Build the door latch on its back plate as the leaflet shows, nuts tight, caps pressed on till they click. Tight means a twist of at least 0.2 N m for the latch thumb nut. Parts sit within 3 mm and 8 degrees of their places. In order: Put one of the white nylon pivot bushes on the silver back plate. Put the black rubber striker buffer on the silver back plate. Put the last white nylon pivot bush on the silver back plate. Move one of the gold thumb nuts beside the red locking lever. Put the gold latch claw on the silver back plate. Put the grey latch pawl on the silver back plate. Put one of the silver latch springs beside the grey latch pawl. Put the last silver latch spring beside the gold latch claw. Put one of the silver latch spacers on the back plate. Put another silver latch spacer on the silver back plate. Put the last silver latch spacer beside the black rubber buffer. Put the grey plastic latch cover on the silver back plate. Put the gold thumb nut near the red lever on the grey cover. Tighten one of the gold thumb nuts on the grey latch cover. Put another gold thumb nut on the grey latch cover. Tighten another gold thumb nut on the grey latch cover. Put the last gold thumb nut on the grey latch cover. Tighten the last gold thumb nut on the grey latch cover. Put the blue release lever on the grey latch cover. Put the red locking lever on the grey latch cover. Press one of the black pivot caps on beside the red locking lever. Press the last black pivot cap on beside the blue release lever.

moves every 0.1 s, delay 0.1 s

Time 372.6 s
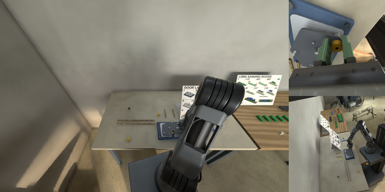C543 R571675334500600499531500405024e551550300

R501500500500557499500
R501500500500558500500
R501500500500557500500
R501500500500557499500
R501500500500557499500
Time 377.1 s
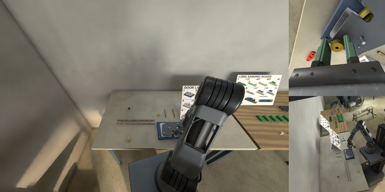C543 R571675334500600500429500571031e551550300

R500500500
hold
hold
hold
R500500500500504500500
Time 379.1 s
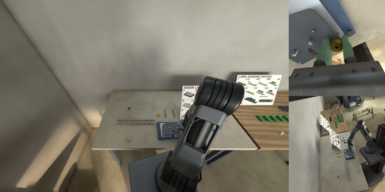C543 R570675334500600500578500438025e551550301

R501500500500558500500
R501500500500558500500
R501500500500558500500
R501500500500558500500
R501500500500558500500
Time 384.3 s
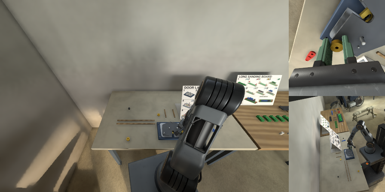C543 R571676334500600500429500571025e551550300

R501500500499505500500
R500500500500525500500
R500500500500546500500
R500500500500556500500
R500500500500558500500
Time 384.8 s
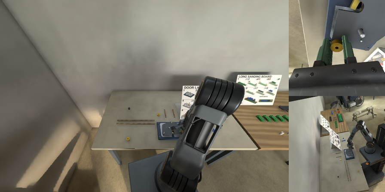C543 R571676334500600500481500598025e551550300

R500500500500558500500
R500500500500558500500
R500500500500558500500
R500500500500558500500
R500500500500558500500
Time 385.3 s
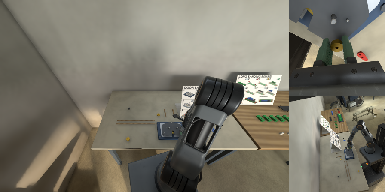C543 R571676334500600500579500561025e551550301

R500500500500558500500
R500500500500558500500
R501500500500558500500
R501499500500558500500
R501499499500558500500
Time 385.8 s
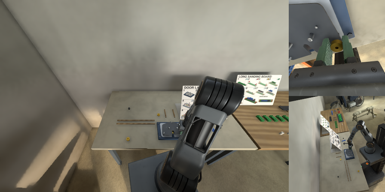C543 R571676334500600500590500456025e551550301

R501499500500558500500
R501500500500558500500
R501500500500558500500
R501500500500558500500
R501499500500558500500
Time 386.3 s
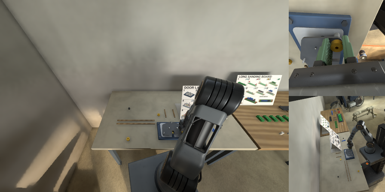C543 R571676334500600500502500400025e552550301

R501499500500558500500
R501499499500558500500
R501500499500559500500
R501500500500558500500
R501500500500558500500
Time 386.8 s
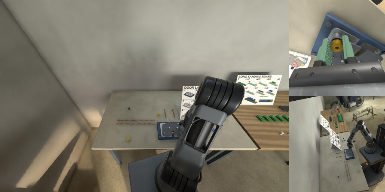C543 R571676334500600500411500454025e552550301

R501500500500558500500
R501500500500554500515
R501500500500533500507
R501500500500511500500
hold
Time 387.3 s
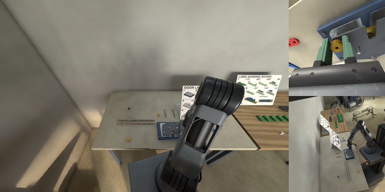C543 R571676334500600500404500527033e552550301

hold
hold
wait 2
R499500500500476500500
R499501500500451500500
R500501500500443500500
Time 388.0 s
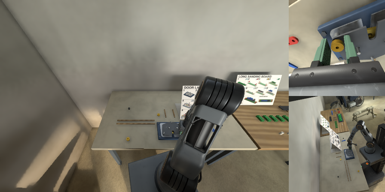C543 R571676334500600500400500501032e551550301

R500500500500442500500
R500499500500442500500
R500499500500442500500
R500499500500442500500
R500500500500442500500
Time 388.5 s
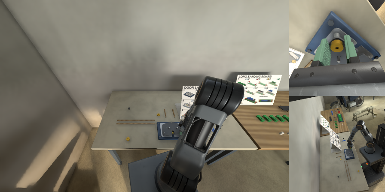C543 R571676334500600500454500411032e551550301

R500500499500442500500
R500500500500442500500
R500500500500443500500
R500501500500442500500
R500500500500442500500
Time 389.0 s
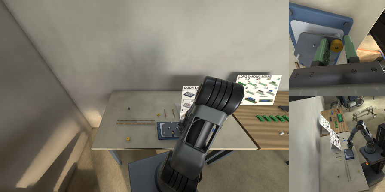C543 R570676334500600500559500419032e551550301

R501500500500442500500
R500500500500442500500
R500500500500442500500
R500500500500443500500
R500500500500443500500
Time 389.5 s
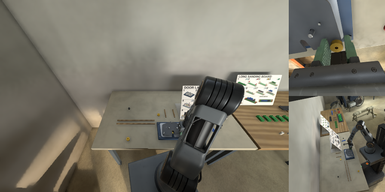C543 R571676334500600500599500517032e551550301

R499500500500442500500
R500499500500442500500
R500499501500442500500
R500500501500442500500
R500500500500442500500
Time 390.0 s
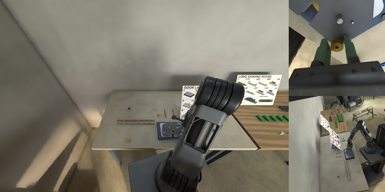C543 R571676334500600500529500596032e551550301

R500500499500442500500
R501500499500442500500
R501500500500446500500
R500500500500467500500
R499500500500489500468
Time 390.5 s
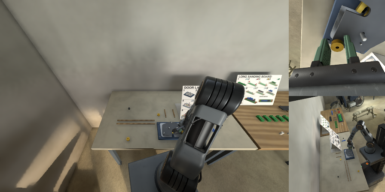C543 R571676334500600500432500574032e551550301

hold
hold
hold
hold
hold
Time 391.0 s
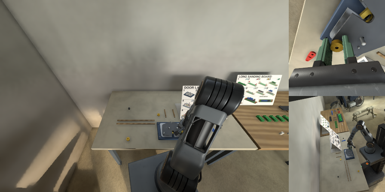C543 R571676334500600500430500571025e551550301

R501500500500504500500
R501500500500524500500
R501500500500546500500
R501500500500557500500
R501500500500559500500
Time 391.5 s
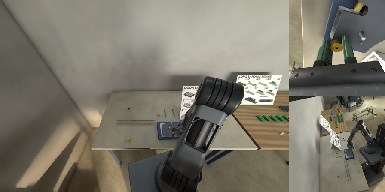C543 R571676334500600500469500595025e552550301

R501500500500558500500
R501500500500559500500
R501500500500559500500
R501500500500558500500
R501500500500558500500
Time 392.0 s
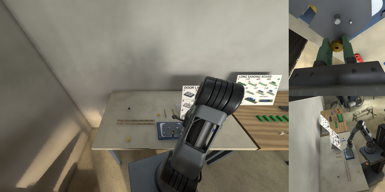C543 R571676334500600500572500570025e552550301

R501500500500559500500
R501500500500559500500
R501500500500558500500
R500500500500558500500
R500500500500559500500
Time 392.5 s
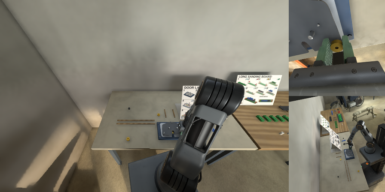C543 R571676334500600500595500467025e551550301

R500500500500559500500
R500500500500558500500
R500500500500558500500
R500500500500558500500
R500500500500558500500
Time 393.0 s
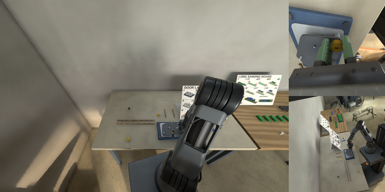C543 R570676334500600500512500401025e551550301

R500500500500558500500
R500500500500558500500
R500500500500558500500
R500500500500558500500
R500500500500558500500
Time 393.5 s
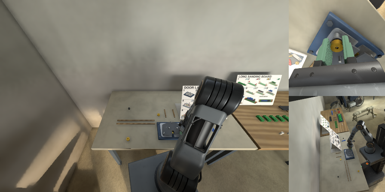C543 R570676334500600500417500445025e551550301

R500500500500558500500
R500501500500554500515
R500501500500533500507
R500501500500511500500
hold
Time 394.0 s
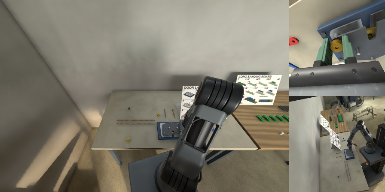C543 R571676334500600500403500526025e551550301

R500501500500500500500
hold
hold
hold
hold
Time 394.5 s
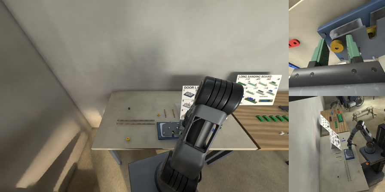C543 R571676334500600500404500527035e552551301

hold
hold
hold
R500499500500477500500
R500499500500453500500
R500500499500445500500
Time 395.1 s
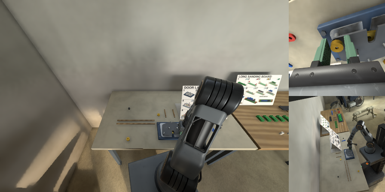C543 R570676334500600500400500492032e551550301

R500500499500445500500
R500500500500445500500
R500500500500446500500
R500500500500445500500
R500499500500445500500
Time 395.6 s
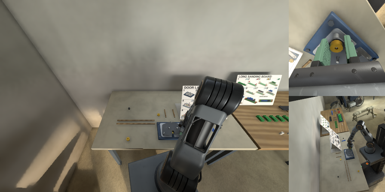C543 R570676334500600500457500410032e551550301

R500499500500446500500
R500500500500446500500
R500500500500445500500
R500500500499445500500
R500500500499445500500
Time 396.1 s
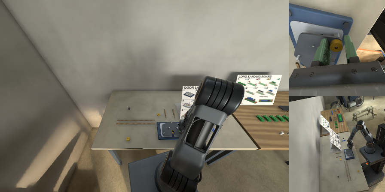C543 R570676334500600500557500418032e551550301

R500500500500445500500
R500500500500446500500
R500499500500446500500
R500500500500445500500
R500500500500445500500
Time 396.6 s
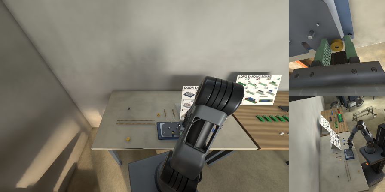C543 R570676333500600500600500508032e551550301

R500500500500445500500
R501500501500449500500
R501500501500469500500
R500500500500490500468
hold
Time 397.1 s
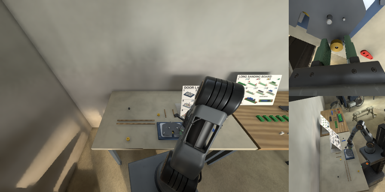C543 R571676334500600500571500570032e551550301

R500500500500500500500
hold
hold
hold
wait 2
R500500500500522500500
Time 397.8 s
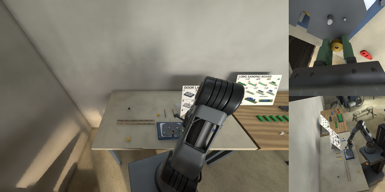C543 R571676334500600500571500570025e551550301

R500500500500543500500
R500500500500550500500
R500500500500551500500
R500500501500551500500
R500500501500550500500
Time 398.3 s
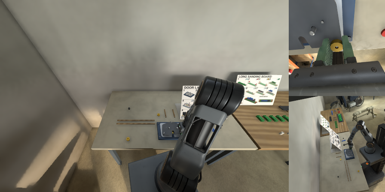C543 R570676334500600500599500488025e551550301

R500501501500551500500
R500501501500551500500
R500502501500551500500
R500502501500551500500
R500502500500550500500
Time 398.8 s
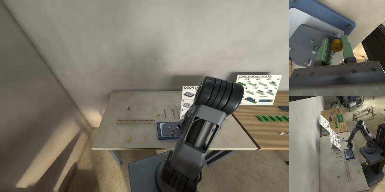C543 R570676334500600500546500411025e551550301

R500502500500549500500
R500502500500544500500
R500502500500538500500
R501502500500534500500
R501501500500534500500
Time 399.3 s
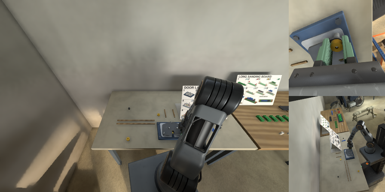C543 R570676334500600500468500405025e552550301

R501501499500534500500
R501501499500534500500
R501501499500534500500
R501501499500534500500
R501501499500534500500
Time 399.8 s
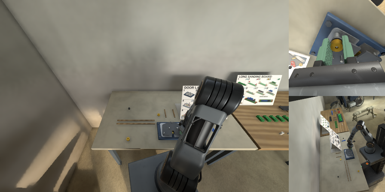C543 R571676334500600500417500444025e552550301

R501501499500534500500
R501501499500534500500
R501501499500531500500
R501501499500519500500
R501501499500507500500
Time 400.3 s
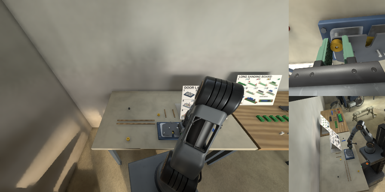C543 R571676334500600500400500496025e552550301

hold
hold
R500501499500516500500
R500501499500530500514
R500501499500522500507
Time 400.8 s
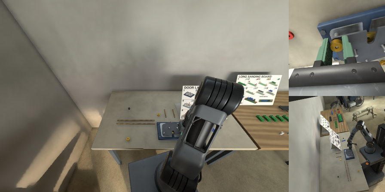C543 R570676334500600500402500520025e552550301

hold
hold
hold
hold
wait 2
R501500500500478500500
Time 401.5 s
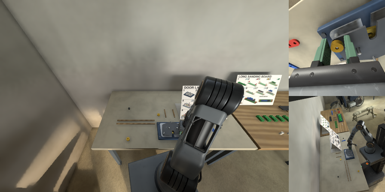C543 R570676334500600500404500526032e552551301

R501500500500456500500
R500500500500449500500
R500500501500449500500
R500500501500449500500
R500500500500449500500
